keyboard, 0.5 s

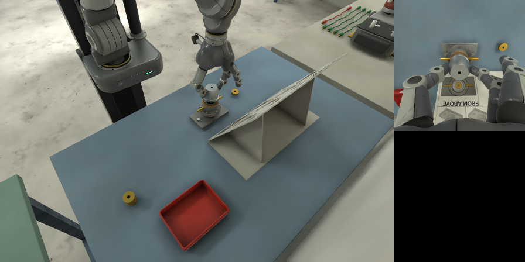R 54 489 553, 0 100 0, 82 0 58, 46, tips 0 -35 176, 30 97 176, 0 33 178, -30 97 176. Camera 631, 0 80 60, 100 -1 0

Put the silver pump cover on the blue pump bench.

> a1 r12 w1 x15
